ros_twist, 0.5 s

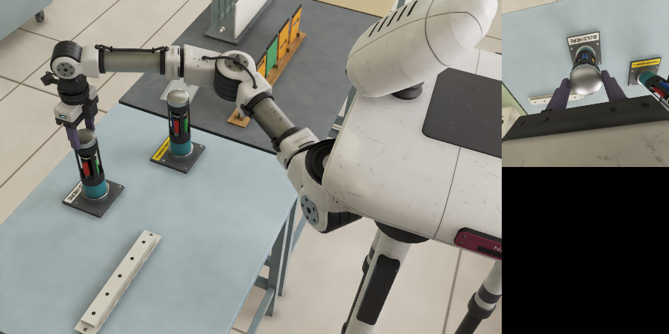R 873 -59 229, 2 0 -100, 4 -100 0, 58. Base. Camera 152 759 1205, 23 -66 -72, -93 -37 5

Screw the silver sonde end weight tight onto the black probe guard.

twist: {linear: {x: 0.001, y: 0.001, z: -0.001}, angular: {x: 0.00, y: 0.00, z: -1.95}}
gripper: {position: 0.049}
cmd_vel: {linear: {x: 0.000, y: 0.000}, angular: {z: 0.000}}
